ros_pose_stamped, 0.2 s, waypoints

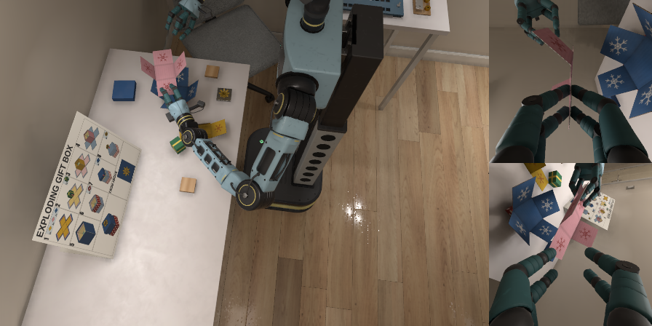R 510 -138 1050, 47 75 -46, 22 41 89, 40, tips 18 -28 131, 19 28 131, -19 28 131, -19 -28 131. L 504 74 992, 59 -80 -5, -2 5 -100, 0, tips 18 5 131, 19 -6 131, -19 -7 131, -19 4 131. Base. Camera 165 760 2118, 3 -37 -93, -99 -13 2
right_pose: {position: {x: 0.5097, y: -0.1383, z: 1.0503}, orientation: {x: 0.220, y: 0.827, z: 0.495, w: 0.150}}
right_gripper: {position: 0.0395}
right_thumb: {thumb_x: 0.0184, thumb_y: -0.0278, thumb_z: 0.1311}
right_index: {index_x: 0.0186, index_y: 0.0280, index_z: 0.1309}
right_middle: {middle_x: -0.0186, middle_y: 0.0279, middle_z: 0.1310}
right_ring: {ring_x: -0.0186, ring_y: -0.0279, ring_z: 0.1311}
left_pose: {position: {x: 0.5043, y: 0.0743, z: 0.9924}, orientation: {x: -0.221, y: 0.690, z: -0.653, w: 0.221}}
left_gripper: {position: 0.0000}
left_thumb: {thumb_x: 0.0184, thumb_y: 0.0052, thumb_z: 0.1308}
left_index: {index_x: 0.0186, index_y: -0.0057, index_z: 0.1308}
left_middle: {middle_x: -0.0186, middle_y: -0.0072, middle_z: 0.1305}
left_ring: {ring_x: -0.0186, ring_y: 0.0043, ring_z: 0.1307}
base: {forward: 0.0000, left: 0.0000, turn_left: 0.000}

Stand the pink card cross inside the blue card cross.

right_pose: {position: {x: 0.5064, y: -0.1467, z: 1.0330}, orientation: {x: 0.179, y: 0.792, z: 0.568, w: 0.136}}
right_gripper: {position: 0.0394}
left_pose: {position: {x: 0.5076, y: 0.0764, z: 0.9928}, orientation: {x: -0.184, y: 0.703, z: -0.660, w: 0.187}}
left_gripper: {position: 0.0005}
left_thumb: {thumb_x: 0.0184, thumb_y: -0.0092, thumb_z: 0.1231}
left_index: {index_x: 0.0186, index_y: 0.0192, index_z: 0.1149}
left_middle: {middle_x: -0.0186, middle_y: 0.0109, middle_z: 0.1213}
left_ring: {ring_x: -0.0186, ring_y: -0.0147, ring_z: 0.1197}
